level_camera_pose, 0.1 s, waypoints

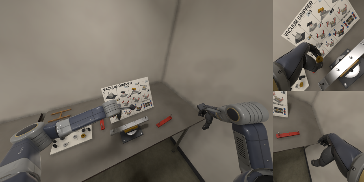R 365 438 297, 0 100 0, 33 0 94, 72, tips 15 3 124, 21 91 125, 4 90 125, -13 91 121, -28 91 109. L -120 526 394, 0 100 0, 16 0 -99, 22, tips 15 -29 124, 23 -65 125, 6 -66 125, -10 -43 56, -22 -41 51. Base. Camera 678, 0 61 79, 100 0 0
R591610324500600500533500594072t500500500i500500500m500500500r500500500l500500500 L470631348500600500516500401022t500500500i500500500m500500500r500500500l500500500 B500500500

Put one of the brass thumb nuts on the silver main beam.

Rr500500501l500502499 L482629345500600500516500401007t501489497i499505499m500506497r500501501l501502501 B500501500
